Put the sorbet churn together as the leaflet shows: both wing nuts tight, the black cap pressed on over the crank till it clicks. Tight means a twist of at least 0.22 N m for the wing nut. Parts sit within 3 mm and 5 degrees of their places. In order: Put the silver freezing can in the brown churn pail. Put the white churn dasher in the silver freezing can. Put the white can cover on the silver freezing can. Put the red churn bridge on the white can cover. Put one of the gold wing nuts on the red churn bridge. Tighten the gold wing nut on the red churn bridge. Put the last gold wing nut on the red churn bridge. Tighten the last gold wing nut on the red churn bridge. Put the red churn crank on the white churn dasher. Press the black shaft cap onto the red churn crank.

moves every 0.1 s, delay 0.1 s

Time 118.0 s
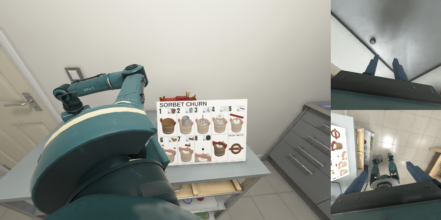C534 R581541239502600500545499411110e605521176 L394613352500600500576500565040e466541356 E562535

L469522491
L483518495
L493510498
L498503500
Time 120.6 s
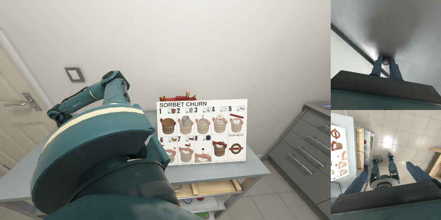C534 R581541239502600500545499411110e605521176 L385630349499600500575500566021e453545353 E562535

L500477499
L501477499
L501482499
L500489500
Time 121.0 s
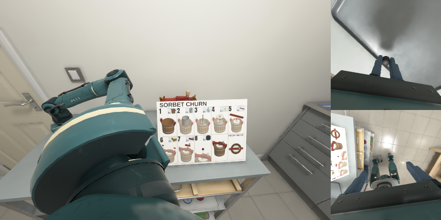C534 R581541239502600500545499411110e605521176 L385620348499600500575501566021e456544354 E562535

L500495500
hold
hold
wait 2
L503490501500504500500
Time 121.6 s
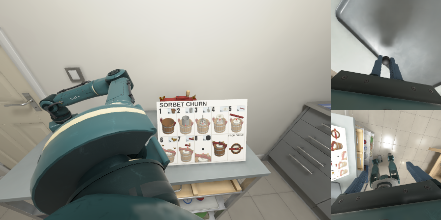C534 R581541239502600500545499411110e605521176 L385619348499600500575500566021e457544354 E562535

L508479503500509500500
L519471507500515500500
L530468510500520500500
L540469513500523500500
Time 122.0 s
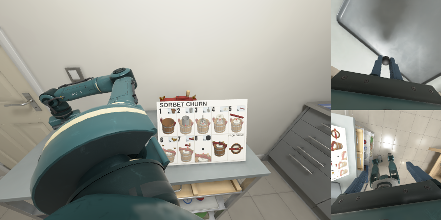C534 R581541239502600500545499411110e605521176 L391609350499600501586501552021e467541356 E562535

L547472516500526499500
L550476519500528499500
L551478520500529500500
L552480519499529500500
